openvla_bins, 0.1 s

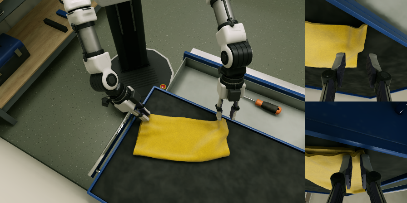R -28 51 867, 56 53 64, 16 -82 55, 12. L 246 45 791, 6 80 60, 100 -5 -2, 32. Camera 1766, -5 -48 -88

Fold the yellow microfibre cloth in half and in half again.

128 129 127 128 128 128 25 128 128 128 128 128 128 86
